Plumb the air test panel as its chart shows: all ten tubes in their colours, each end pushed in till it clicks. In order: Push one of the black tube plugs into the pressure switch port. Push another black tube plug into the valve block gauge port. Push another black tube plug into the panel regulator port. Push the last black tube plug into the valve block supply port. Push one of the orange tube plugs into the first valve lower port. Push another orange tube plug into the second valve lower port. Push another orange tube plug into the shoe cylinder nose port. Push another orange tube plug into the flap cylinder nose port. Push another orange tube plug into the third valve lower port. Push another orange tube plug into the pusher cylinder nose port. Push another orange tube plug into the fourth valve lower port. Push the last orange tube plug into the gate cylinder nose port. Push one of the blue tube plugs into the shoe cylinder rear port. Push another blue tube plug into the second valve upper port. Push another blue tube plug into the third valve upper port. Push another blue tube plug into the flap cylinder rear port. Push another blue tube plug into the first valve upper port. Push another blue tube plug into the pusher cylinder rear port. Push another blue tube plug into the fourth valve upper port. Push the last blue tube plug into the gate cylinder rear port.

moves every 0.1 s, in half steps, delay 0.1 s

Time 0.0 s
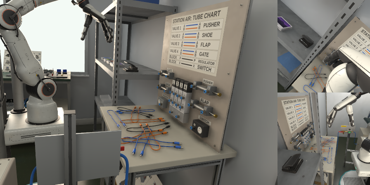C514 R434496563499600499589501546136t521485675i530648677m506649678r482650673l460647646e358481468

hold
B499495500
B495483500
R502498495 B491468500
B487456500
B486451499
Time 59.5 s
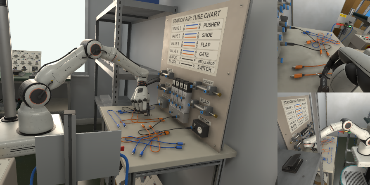C514 R521606536528595485475492404000t524552654i526578656m509564588r485561579l469560572e435506515

R481482467469466497500t502512494i502488493
R513476473478464500500t503514494i503487493
R554466484491466504500t503515493i503486492
R571476490495466508500
R562500495490464508500i502485492
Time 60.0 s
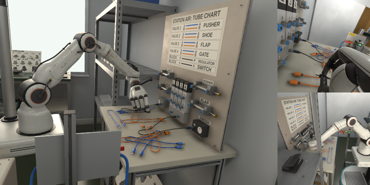C514 R526599529534592479507476403000t524553654i527578656m509564588r485561579l469560572e431501512

R554500496489468504500t503515493
R554482495494474500500
R550478496497482499500
R540496500499492498500
R531508503
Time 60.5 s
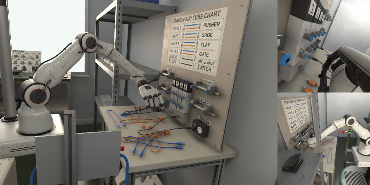C514 R541598529534592481530470409000t524553654i530577656m509564588r485561579l469560572e434502510

R519510504501498497500
R509504501
Rt503514493i498488493
Rt503509496i498492496
Rt503507497i499494497
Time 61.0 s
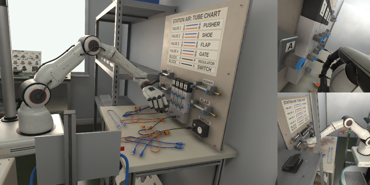C514 R545600530535592482531470410000t523553654i526577656m509564588r485561579l469560572e436504511

hold
hold
hold
R504500500501506497500
R511502502501510497500t502509496i502492496
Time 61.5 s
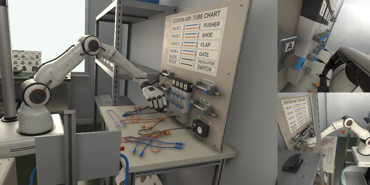C514 R545600530536592482531470410000t524552655i526578657m509564588r485561579l469560572e436504511

R516502502501512497500t502510495i502491495
R513500501500512496500t502512494i502489494
Rt502514493i502487492
Rt503516492i503485491
R499498498t503515493i503486492
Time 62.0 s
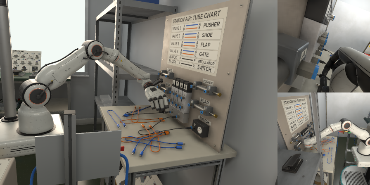C514 R548600531536591479521470407000t524553654i526578656m509564588r485561579l469560572e440510514

Rt502510495i500491495m500501499r500501499
Rt502509496i498492496m500501500
Rr500500499
Ri501492496m500500501
hold
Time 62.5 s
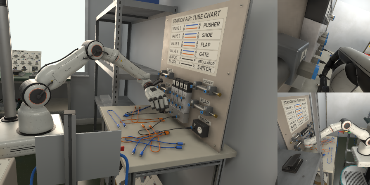C514 R548600531537591479522470407000t524553654i527578657m509565588r485562579l469560572e440510514

R499498496
R500496496
hold
R504498499
R504498500
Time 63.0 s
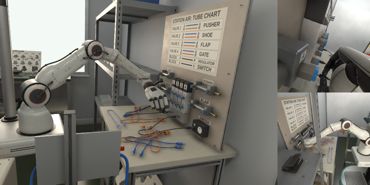C514 R549600531537591479522470407000t524553654i526578657m509565589r486561579l469560572e440510514

R504498500
R502498499
hold
hold
hold
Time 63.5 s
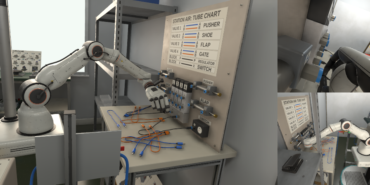C514 R550600531537591479522470407000t524553654i526578657m509565589r486561579l469560572e441511514

hold
R499498498
hold
hold
hold
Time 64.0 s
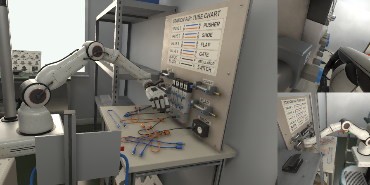C514 R550600531537591479522470407000t524553654i526578657m509565589r486561579l469560572e441511514

R502498499t501509496
hold
R503498501i502490495
Rt502511495i502488494r500500501
R505500502t503513494i503487493
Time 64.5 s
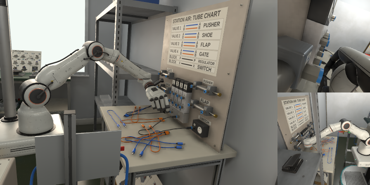C514 R550600531537591479521470407000t523553654i526578657m509565589r486561579l469560572e441511514

R510500505t503515492i503485491
R514500508t503517492i503483490
R515500507t504518491i504482489r500500499
R515500507
R517496506
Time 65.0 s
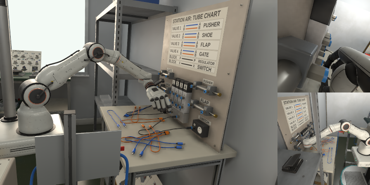C514 R551601532536591479521470407000t520554654i527578657m509565589r486561579l469560572e442514515

R517498504t508517491
R517498504
hold
hold
hold
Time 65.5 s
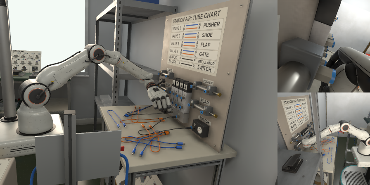C514 R553601533536591479521470407000t521554654i526578657m509565589r486561579l469560572e443515515

hold
R512496504
R511496506
hold
hold
